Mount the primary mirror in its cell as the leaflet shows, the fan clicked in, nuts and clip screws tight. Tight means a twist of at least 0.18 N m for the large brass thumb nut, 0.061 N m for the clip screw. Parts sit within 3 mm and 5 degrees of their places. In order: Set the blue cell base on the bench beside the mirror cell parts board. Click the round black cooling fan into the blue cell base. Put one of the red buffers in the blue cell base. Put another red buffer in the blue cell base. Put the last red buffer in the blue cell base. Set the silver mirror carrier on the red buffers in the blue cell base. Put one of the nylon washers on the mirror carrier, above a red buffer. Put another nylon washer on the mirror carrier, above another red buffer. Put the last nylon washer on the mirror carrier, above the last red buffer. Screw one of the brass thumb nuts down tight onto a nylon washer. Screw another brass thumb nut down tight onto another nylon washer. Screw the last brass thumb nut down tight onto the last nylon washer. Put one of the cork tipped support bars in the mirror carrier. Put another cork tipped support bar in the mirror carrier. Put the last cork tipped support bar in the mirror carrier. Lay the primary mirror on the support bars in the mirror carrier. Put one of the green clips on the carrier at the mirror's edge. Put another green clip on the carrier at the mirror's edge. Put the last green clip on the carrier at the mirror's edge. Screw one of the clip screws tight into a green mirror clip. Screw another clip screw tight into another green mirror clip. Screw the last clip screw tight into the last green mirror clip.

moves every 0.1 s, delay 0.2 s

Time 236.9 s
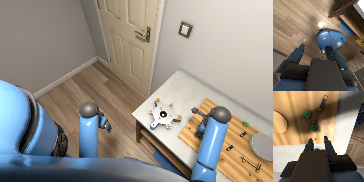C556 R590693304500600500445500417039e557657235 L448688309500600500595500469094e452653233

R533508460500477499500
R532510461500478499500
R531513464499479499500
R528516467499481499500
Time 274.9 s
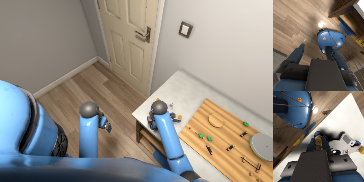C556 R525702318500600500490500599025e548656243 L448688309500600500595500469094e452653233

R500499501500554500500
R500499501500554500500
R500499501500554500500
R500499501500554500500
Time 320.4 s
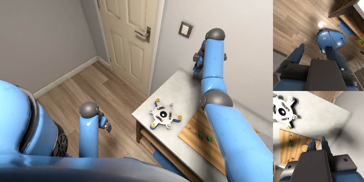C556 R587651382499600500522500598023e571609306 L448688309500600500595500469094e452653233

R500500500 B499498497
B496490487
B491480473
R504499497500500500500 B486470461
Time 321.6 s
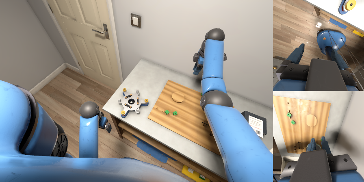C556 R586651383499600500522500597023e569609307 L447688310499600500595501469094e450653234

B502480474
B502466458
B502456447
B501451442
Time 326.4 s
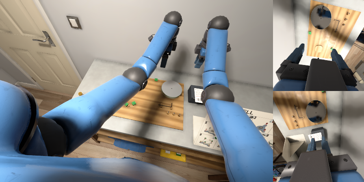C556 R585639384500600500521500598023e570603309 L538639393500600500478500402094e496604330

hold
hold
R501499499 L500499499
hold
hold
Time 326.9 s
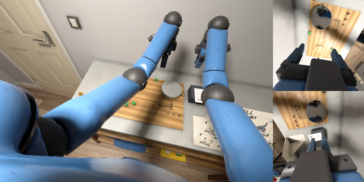C556 R585639384500600500521500598023e570603308 L538639393500600500479500402094e496604329

hold
R500501500 L500501500
R500505500e500505500 L500505500e501504500
R500511500e500511500 L500510500e501511500
R500516499e500517500 L500516500e501516500
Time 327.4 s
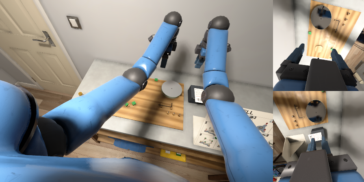C556 R585639384500600500521500598023e570603309 L538639393500600500479500402094e496604330

R500520500e500519500 L500520500e500519500
R500524500e500521499 L500525499e500521499
R500522500e500520499 L500522499e500520499
R500518499e500518500 L500517500e500518500
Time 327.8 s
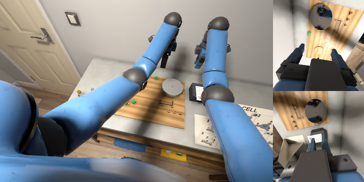C556 R585640384500600500521500598023e570604308 L538641393500600500479500402094e496605329

R500517499e500519500 L500516500e500517501
R499517499e500519500 L500517500e500518500
R499519500e500519500 L500519500e500519500
R500519500e500519500 L500519500e500519500
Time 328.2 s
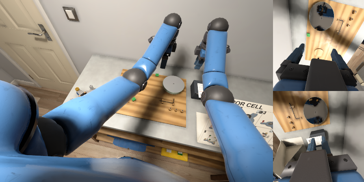C556 R585640383500600500521500598023e570604308 L539640393500600500479500402094e496605329

R500519500e500519500 L500520499e500520500
R500518500e500519500 L500518499e500519500
R500517499e500519500 L500517499e500518500
R500516499e500518500 L500516500e500517501
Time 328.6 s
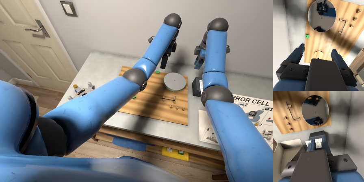C556 R585641384500600500521500598023e570604308 L539641393500600500479500402094e496605329

R500518499e500519500 L500518500e500518500
R500519500e500519500 L500519500e500519500
R500519500e500519500 L499519500e500519500
R500517500e500518500 L499517500e500519500
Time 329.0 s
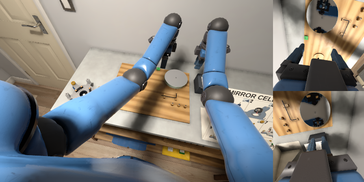C556 R585641383500600500521500598023e570604308 L539641393500600500479500402094e496605329

R500518500e500519500 L500518499e500519500
R500518500e500519500 L500518499e501519500
R500518499e500520500 L500518499e500519500
R500516499e500518501 L500515500e501517501
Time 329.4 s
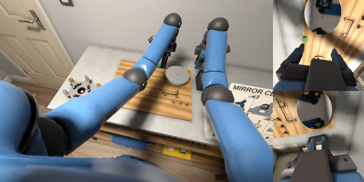C556 R585640384500600500521500598023e570604308 L539640393500600500479500402094e496605329

R499511500e500515501 L500511500e501514501
R499504500e500507501 L500505500e501508501
hold
hold
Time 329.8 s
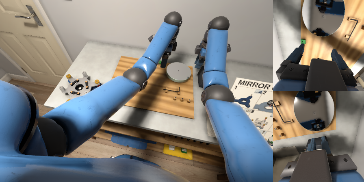C556 R585639383500600500521500598023e570603308 L538639393500600500479500402094e496603329

hold
R500501500
R500501500500500500507 L500501500500500500460
R500505500 L500505500500500500460
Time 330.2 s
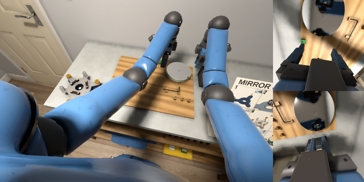C556 R585639384500600500521500598023e570603309 L539639393500600500479500402094e497604330

R500510500 L499510499500500500460
R500518500 L499518499500500500460
R500524500 L500524500500500500460
R500524500 L500523500500500500469
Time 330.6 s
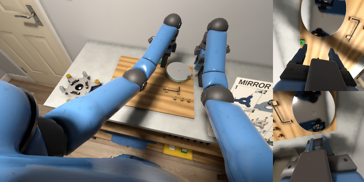C556 R585643384500600500521500598030e570605308 L538643393500600500479500402061e496606329

R501518500 L500518500
R500510500 L500510500
hold
hold
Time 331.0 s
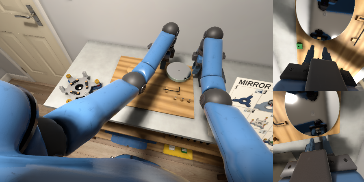C556 R585651384500600500521500598030e569607307 L538651393500600500479500402030e495608328

hold
R500500499 L500500500
hold
hold
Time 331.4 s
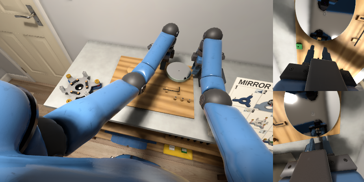C556 R585651384500600500521500598030e570607307 L538651393500600500479500402030e495608328

hold
R505502499 L504502500
R509506499 L508506500
R507512499 L507512499
R502516499 L503516499
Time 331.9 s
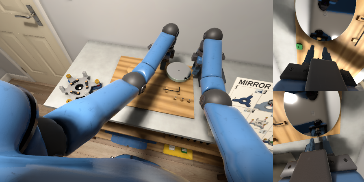C556 R587652383500600500521500598030e571607306 L540652393500600500479500402030e496607328

R500513500 L500513500
R499507501 L500507500
R497502500 L502503499
R494500500 L505501498
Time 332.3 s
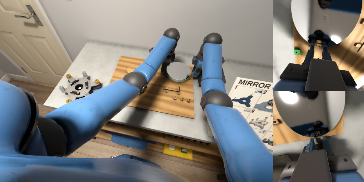C556 R588658383500600500521500598030e571608306 L541658393500600500479500402030e496608327

R494500501 L506499499
R494500501 L506499499
R494499501 L506499498
R492499502 L508499497
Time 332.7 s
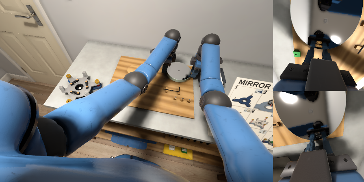C556 R586659384500600500522500598030e570609306 L543658393500600500479500402030e497606328

R491499502 L509499497
hold
hold
hold
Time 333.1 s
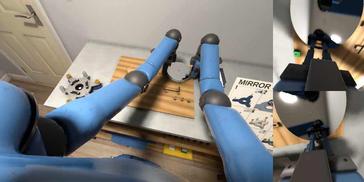C556 R586658384501600500521500598030e569609306 L543658393499600500479500402030e498606328

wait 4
R491498502 L509498497
R491495502e497495501 L509495497e503493499
R491489502e497488501 L509489497e503487499
R491481502e497483501 L509481497e503482499
R490476501e498480501 L508475496e503479499
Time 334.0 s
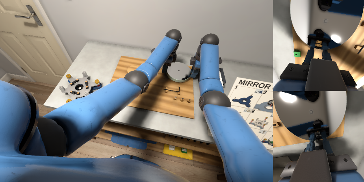C556 R586659383502600499521500598030e569609305 L543659393498600500479499402030e498606327

R490471501e498477501 L508470496e503477499
R490470501e498476502 L508468496e503476500
R490472502e498477501 L508471497e503476499
R491474502e498477501 L509473497e503476499
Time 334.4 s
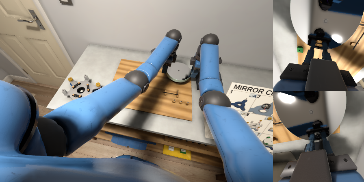C556 R586658383502600499521500598030e569609306 L543659393498600500479499402030e498606327

R491475502e498477501 L509474497e503477499
R490475501e498478501 L508474496e503477499
R490475501e497478501 L508474496e503477499
R490475501e498478501 L508474496e503477499
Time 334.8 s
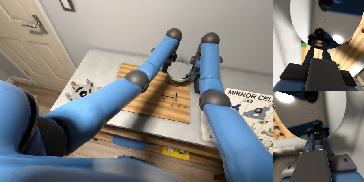C556 R586658383502600499521500598030e569607305 L543658393498600500479500402030e498604327

R490475502e498478501 L508474496e503477499
R490475502e498478501 L508474497e503477499
R491476502e498478501 L509475497e503477499
R491476501e498478501 L509476496e503478499
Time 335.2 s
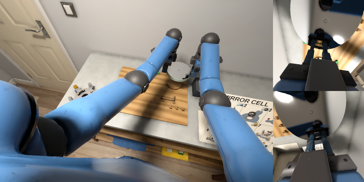C556 R586657383502600499521500598030e569609306 L543658393498600500479499402030e498605327

R490475501e498478501 L508475496e503477499
R490475501e497477501 L508474496e503477499
R490475501e498477501 L508474496e503476499
R490475501e498477501 L508474496e503476499
